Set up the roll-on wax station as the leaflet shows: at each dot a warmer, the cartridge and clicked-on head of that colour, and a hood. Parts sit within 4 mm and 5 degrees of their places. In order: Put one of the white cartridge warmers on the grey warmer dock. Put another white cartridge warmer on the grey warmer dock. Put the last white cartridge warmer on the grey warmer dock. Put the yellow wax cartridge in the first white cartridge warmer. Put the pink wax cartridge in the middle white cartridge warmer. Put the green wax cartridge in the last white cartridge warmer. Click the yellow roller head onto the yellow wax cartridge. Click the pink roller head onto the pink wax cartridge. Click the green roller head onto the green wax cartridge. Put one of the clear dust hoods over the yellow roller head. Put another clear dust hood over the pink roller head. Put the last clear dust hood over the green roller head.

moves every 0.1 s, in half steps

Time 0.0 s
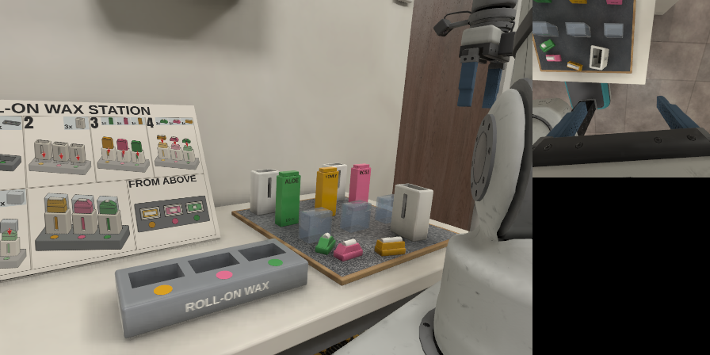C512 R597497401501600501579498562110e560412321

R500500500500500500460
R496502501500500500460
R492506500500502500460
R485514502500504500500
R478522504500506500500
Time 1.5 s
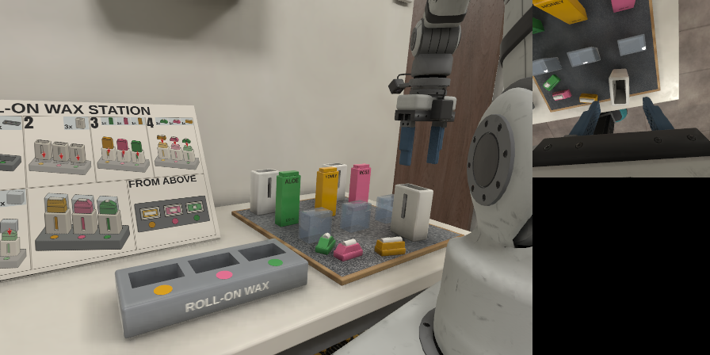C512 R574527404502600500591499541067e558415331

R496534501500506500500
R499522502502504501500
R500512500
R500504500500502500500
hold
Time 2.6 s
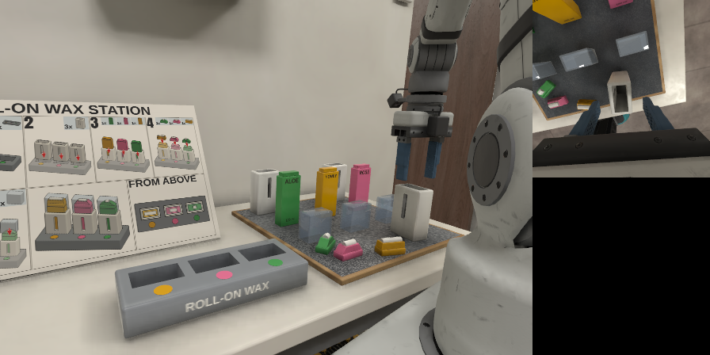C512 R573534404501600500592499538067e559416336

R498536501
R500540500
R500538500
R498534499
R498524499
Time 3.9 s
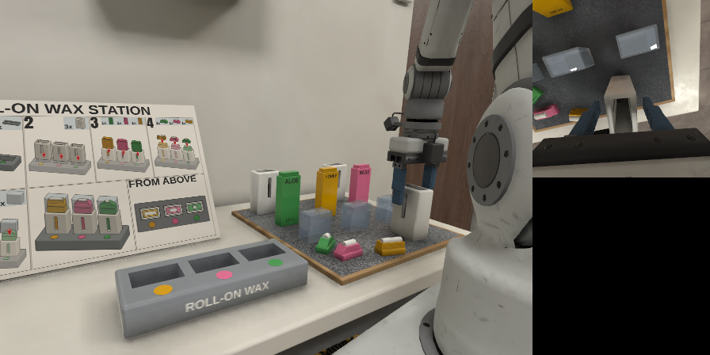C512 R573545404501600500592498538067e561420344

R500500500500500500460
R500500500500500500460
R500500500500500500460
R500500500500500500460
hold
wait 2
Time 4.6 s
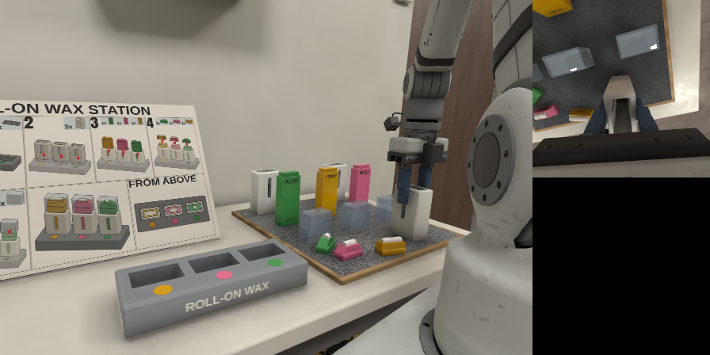C512 R573545404501600500592499538040e561420344

R500492500
R500482500
R501470502
R500458500
R498444499
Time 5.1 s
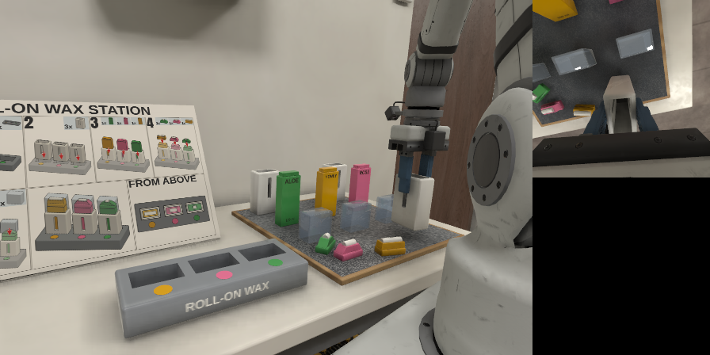C512 R573538404501600500592498538040e560418340

R493432496500498500500
R479430487500486500500
R461438478500474500500
R442458465500468500500
R428476461500468500500
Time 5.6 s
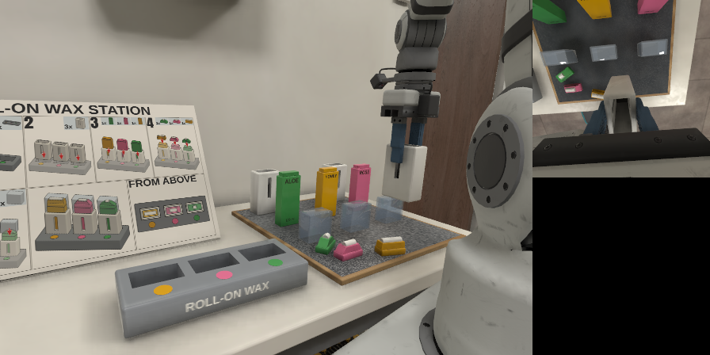C512 R563523399502600501583498555040e555413326

R424488460499466502500
R424494460499466502500
R424498460500466500500
R422498460500466500500
R423500458499466502500
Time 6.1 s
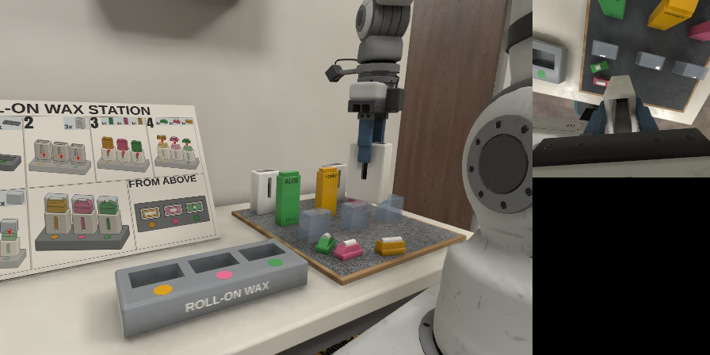C512 R543522388502600502562498578040e551411314

R425502458499466502500
R425500458499466502500
R425498458498466501500
R424498460500466500500
R422502460500466500500
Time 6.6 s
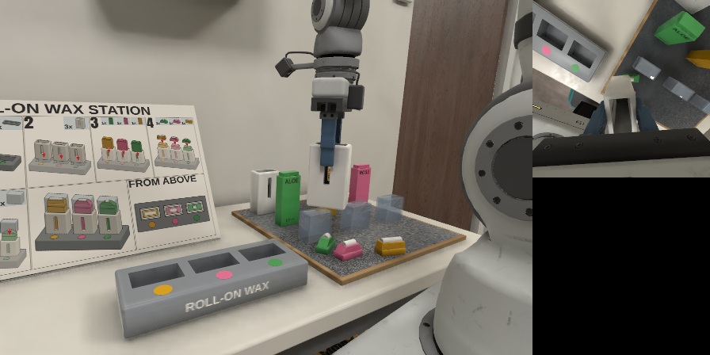C512 R523522377501600502534498594040e549410308

R423500458499466502500
R422498460499466502500
R422496460499466502500
R420498461499466502500
R420500461499466502500
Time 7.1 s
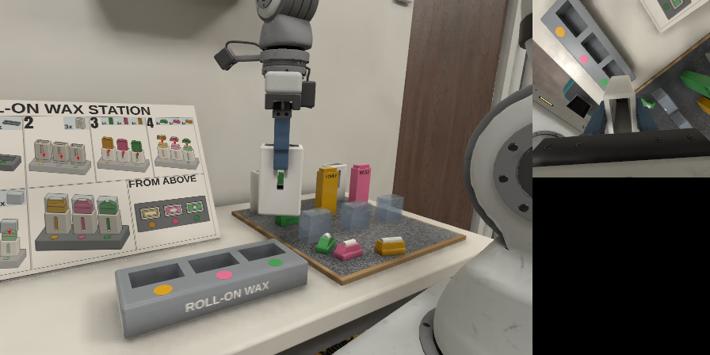C512 R502522366500600502503498600040e548410307

R422500460498466499500
R423500458498466499500
R421502457499466502500
R421500457499466502500
R423500458499466502500
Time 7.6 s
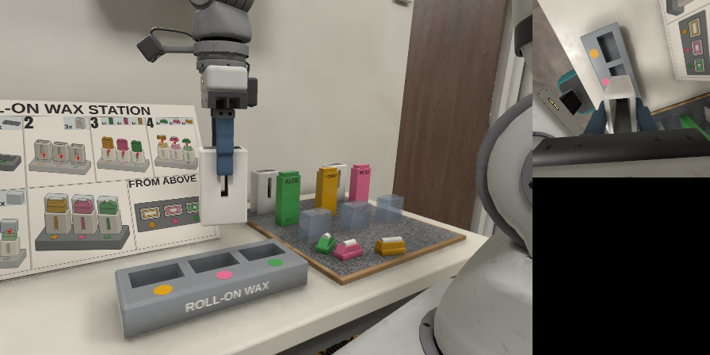C512 R482522354500600502471498596040e542411309

R422502460499466502500
R424506462499468502500
R431518466498476499500
R444530472498486499500
R463538483
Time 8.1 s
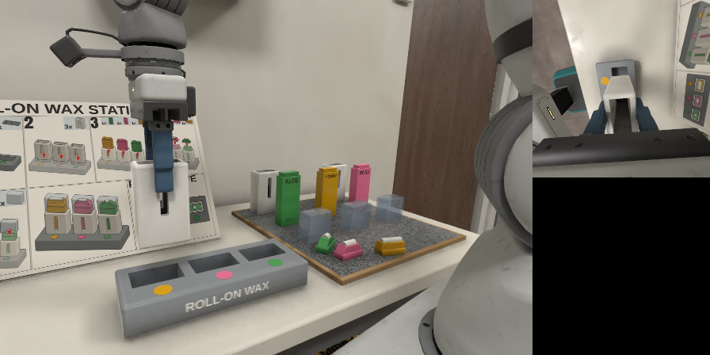C512 R464527346500600501451499587040e530413313

R482540490
R495532496
R498522499
R500510500
hold
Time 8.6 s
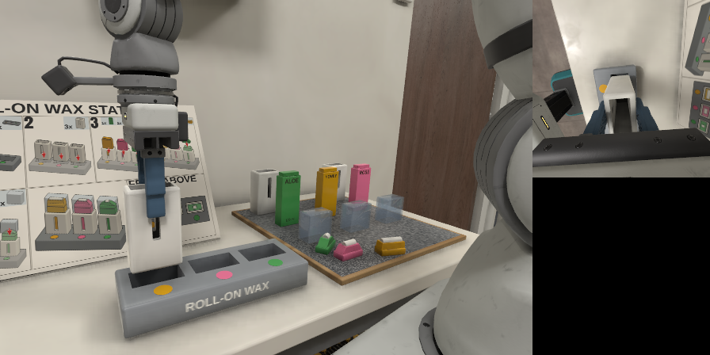C512 R463533345500600501452499587040e524415315

hold
R502500501
R502504499502498501500
R502508499
R501510498
R502510499
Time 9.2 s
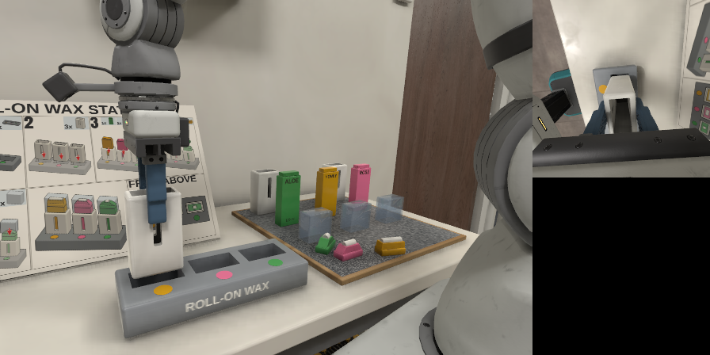C512 R463535345499600502451498587040e524415315

R502510499
R502510499
R500510500
R500510500
R500510500
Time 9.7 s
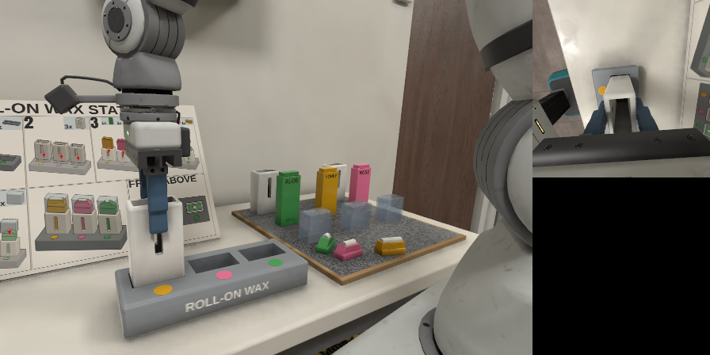C512 R464538344499600502451498587040e522416316

R500510500
R500510500
R500510500
R502510501
R502510501
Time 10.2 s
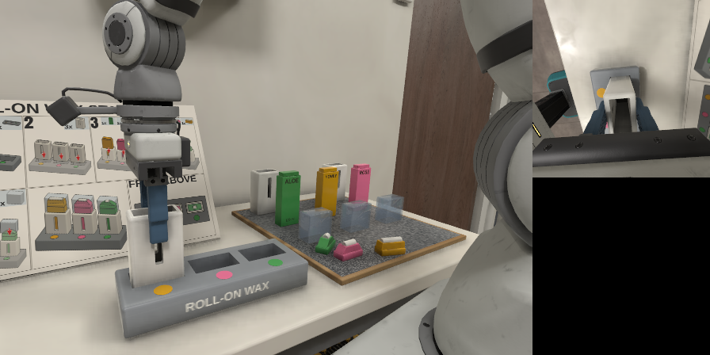C512 R464542345499600502451498587040e520416317

R500510500
R500510500
R500510500
R500510500
R500508500
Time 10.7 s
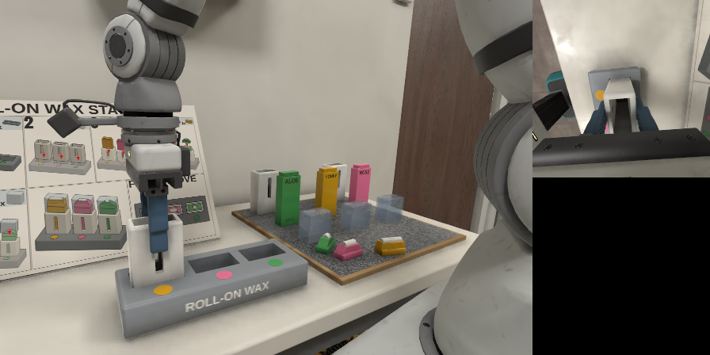C512 R464544345499600502451498587040e518417318

R500506500
R500498500
hold
hold
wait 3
R500500500500500500526
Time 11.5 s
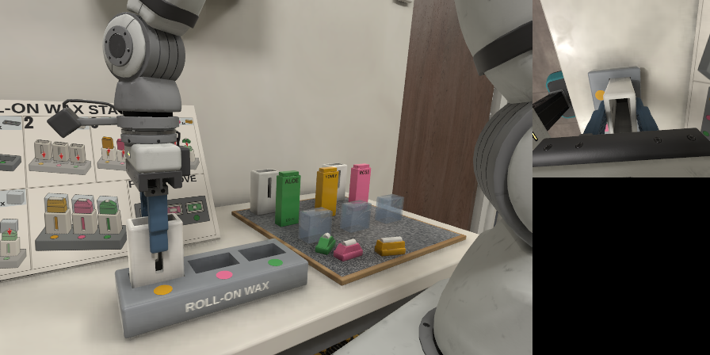C512 R464544345499600502451498587040e518417318

hold
hold
hold
hold
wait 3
R501492498
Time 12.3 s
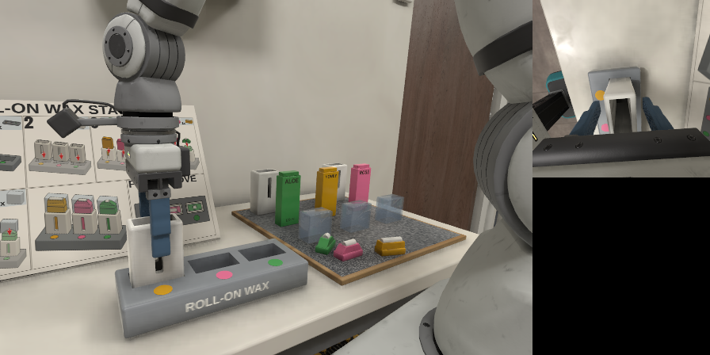C512 R464544345499600502451498587066e518417318

R501482498
R500470500
R499458502
R501444502
R505434506500498500500
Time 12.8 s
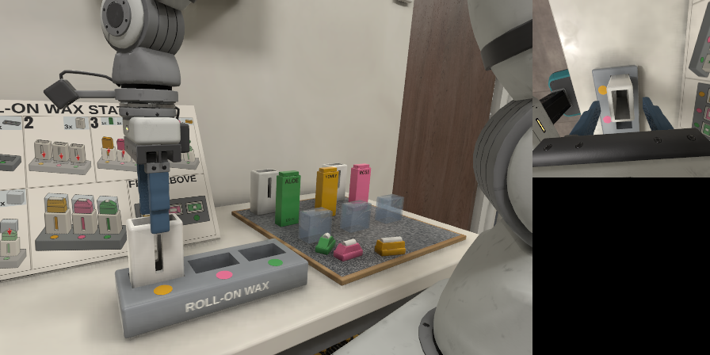C512 R464535345499600502451498587066e524415315

R513434525
R520444550
R527468569
R529488576
R531498578
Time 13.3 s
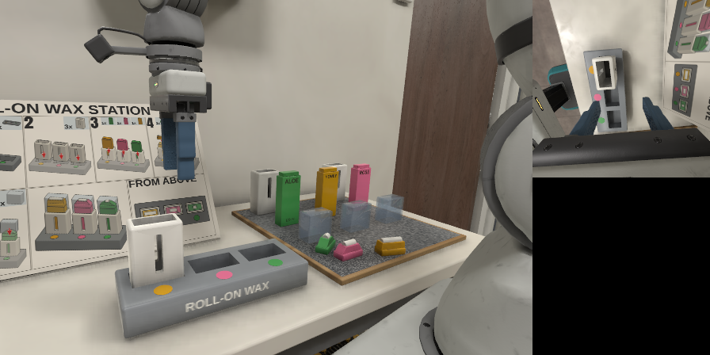C512 R469523358499600501450498587066e531413316

R528500580500498500500
R528502580
R531502578
R531500578
R531500578
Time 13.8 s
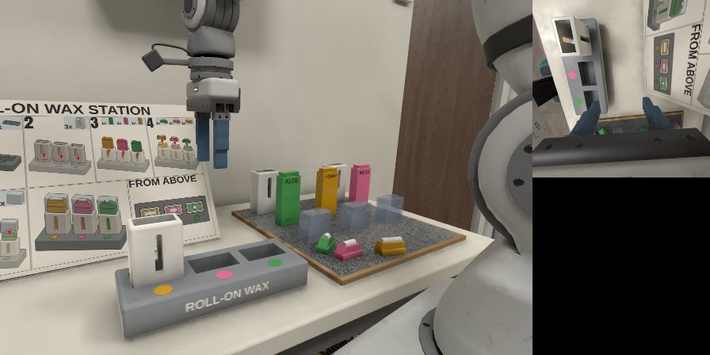C512 R477524380499600501449499586066e530415324

R531500578
R532500579
R532500581502498499500
R532500581
R532502581
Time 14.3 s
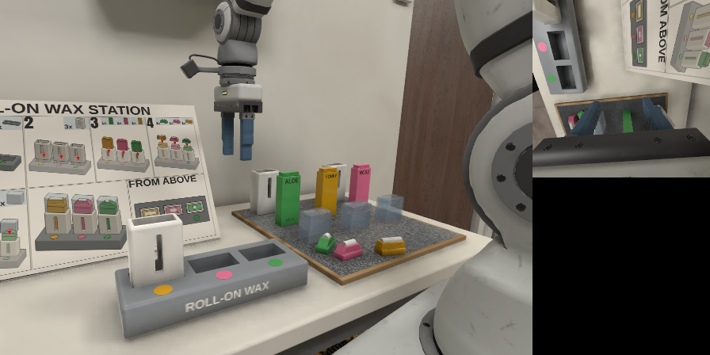C512 R486524401499600501448499586066e529419336

R532502581500500500500
R530502580
R529500582
R532500581
R534500579502498501500
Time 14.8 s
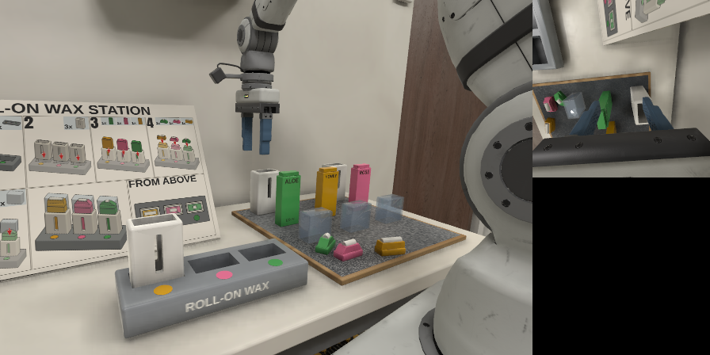C512 R494524423499600501448499586066e529425349

R530506572
R524512564
R516522545
R509530524
R503528509
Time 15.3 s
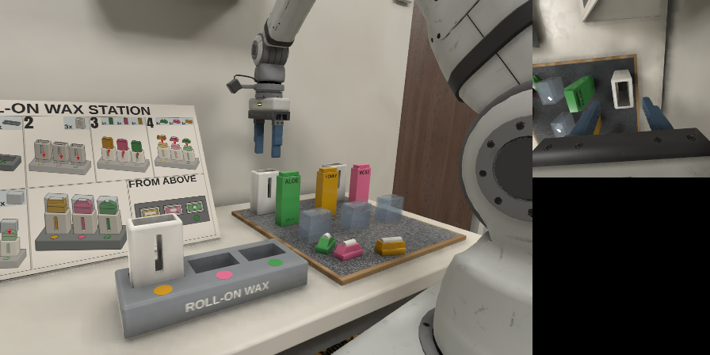C512 R500529438499600501448498585066e529431360

R499518504
R499510502
R500502500
hold
hold
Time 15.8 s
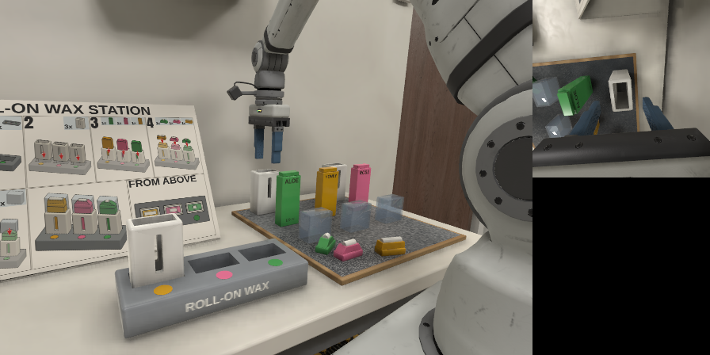C512 R500531438499600502448498585066e529432361

R501506498
R501512498
R498520499
R498528501
R498536501
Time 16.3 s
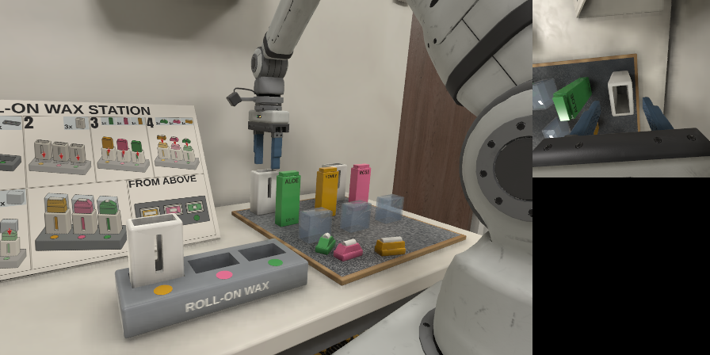C512 R500535438499600502448498585066e528434362

R499540502
R498536501
R498530499
R498522499
R500516500
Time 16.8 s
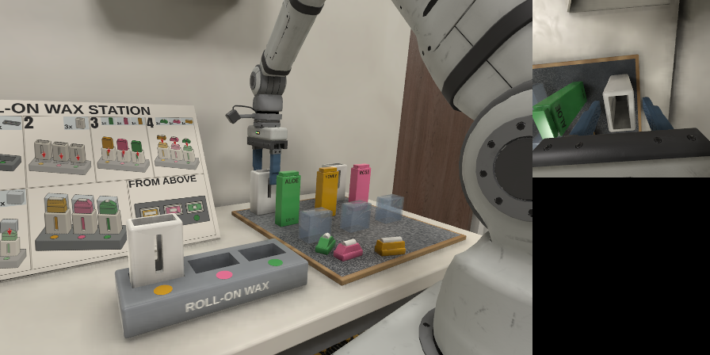C512 R499544438499600501448498585066e527437366

hold
hold
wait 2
R500500500500500500460
R500500500500500500460
R500500500500500500460
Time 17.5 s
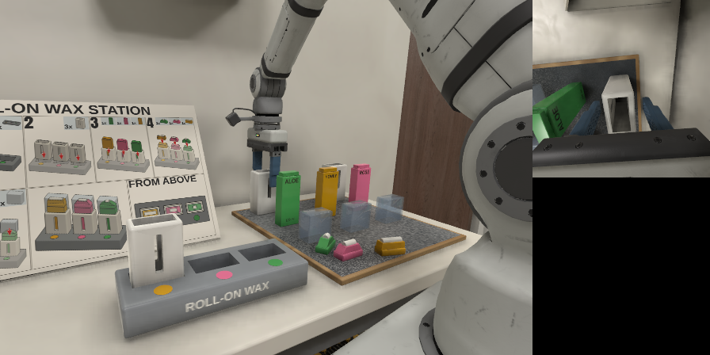C512 R499545438499600502448498585061e527437366

R500500500500500500460
R500498500500500500460
R500498500500500500460
R500498500500500500490
R500498500500500500490
R500500500500500500490
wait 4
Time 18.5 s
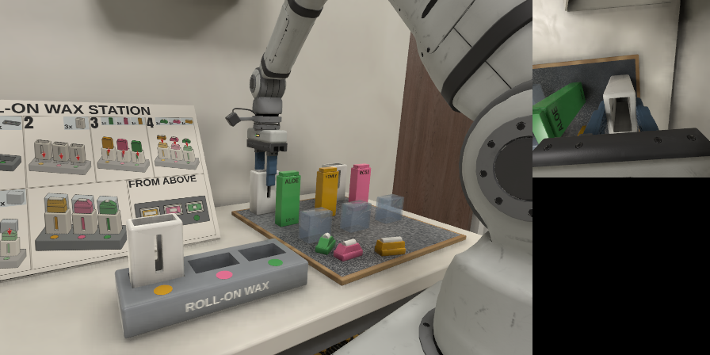C512 R499545438499600501448498585040e527438366

R501492498
R501482498
R500468500
R500458500
R501444496
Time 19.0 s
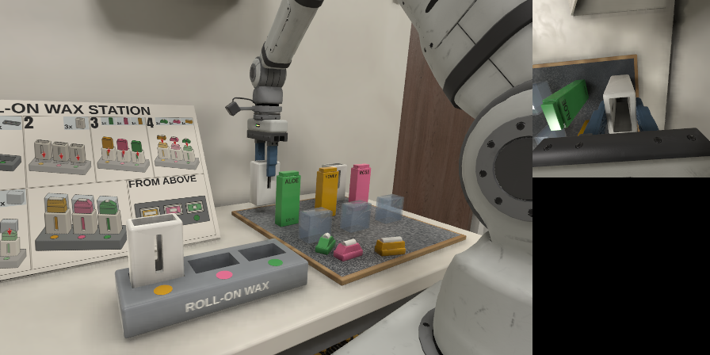C512 R499538438499600501448498585040e527435364

R498432491
R492426477
R487430460
R480446442500502500500
R476466428
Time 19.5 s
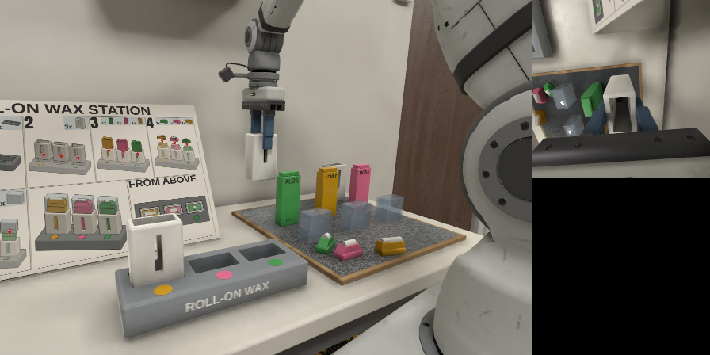C512 R496522428499600502448498586040e529427353

R472484420
R473496418
R474500419498502499500
R479498418
R481498419
